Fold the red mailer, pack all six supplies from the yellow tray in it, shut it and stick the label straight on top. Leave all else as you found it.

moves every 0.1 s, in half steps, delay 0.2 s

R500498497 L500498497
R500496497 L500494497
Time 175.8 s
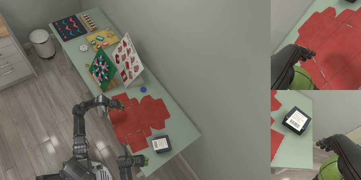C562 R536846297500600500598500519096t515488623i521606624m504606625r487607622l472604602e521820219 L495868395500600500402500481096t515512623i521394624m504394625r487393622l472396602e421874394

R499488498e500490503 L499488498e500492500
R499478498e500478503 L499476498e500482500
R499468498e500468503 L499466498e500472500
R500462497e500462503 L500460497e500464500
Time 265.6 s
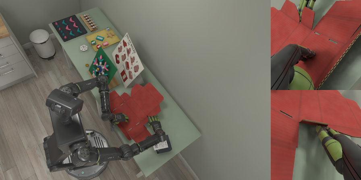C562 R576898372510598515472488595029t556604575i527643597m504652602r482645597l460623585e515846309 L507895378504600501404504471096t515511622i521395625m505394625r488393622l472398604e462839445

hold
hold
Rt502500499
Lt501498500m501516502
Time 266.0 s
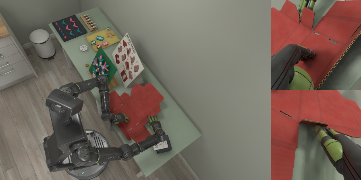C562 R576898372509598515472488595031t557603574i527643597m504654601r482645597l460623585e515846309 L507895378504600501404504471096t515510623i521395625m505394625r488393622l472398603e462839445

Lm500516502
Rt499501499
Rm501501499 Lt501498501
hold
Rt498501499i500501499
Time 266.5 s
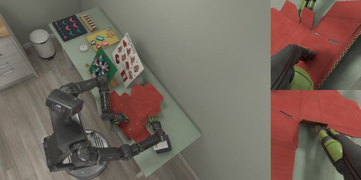C562 R576898372509598515472488595030t557603574i527643597m504654601r482645597l460623585e515846309 L507895378504600501404504471096t515509623i521395625m504394625r488393622l472398603e462839445

hold
Rt498501500 Lm501515503
Rt500501500i500501498m502501499 Lt503497501
hold
Rm502501498
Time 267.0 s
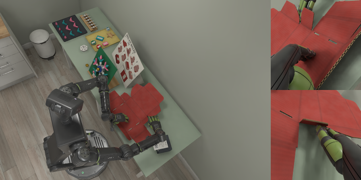C562 R576898372509598515472488595030t555604574i527643597m504654602r482645597l460623585e515846309 L507895378504600501404504471096t515511623i521395625m504394625r488393622l472397603e462839445

Rm501502497 Lt502498500
Ri500501498m501501498
Ri500501499 Lm500514502
Lt501498501
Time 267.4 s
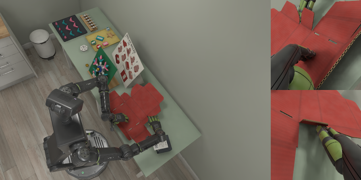C562 R576898372509598515472488595029t555604574i527643597m505653602r482645597l460623585e515846309 L507895378504600501404504471096t516509623i521395625m504394626r488393622l472397603e462839445

Rt501500500
Rm500501498 Lt502498501m501514502
Ri500501499
Rm500503497
Rt502499500i500501499 Lm501513502
hold
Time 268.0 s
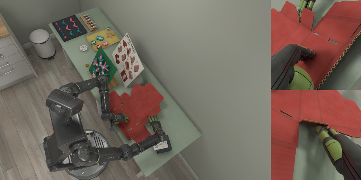C562 R576898372509598515472488595028t555604574i527643597m505651603r482645597l460623585e515846309 L507895378504600501404504472096t515510623i521395625m504394626r488393622l472397603e462839445

hold
Ri500502498
R497494500
R496492501503500500500
R492488503504500499500m499501499
